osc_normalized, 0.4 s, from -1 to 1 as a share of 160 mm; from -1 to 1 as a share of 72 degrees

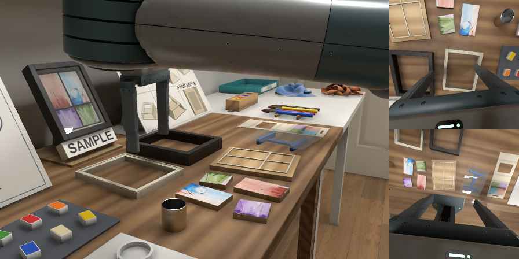R 363 -49 254, -1 0 -100, 0 -100 0, 128. L 607 197 87, 0 0 -100, -16 99 0, 128. Base. Camera 162 776 297, 48 -84 -26, -87 -50 -1

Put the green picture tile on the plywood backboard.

[-0.018, 0.029, 0.007, -0.003, -0.002, 0.000, -1.00, -0.020, 0.026, 0.006, 0.001, 0.000, 0.000, -1.00, -0.396, 0.399, 0.001]
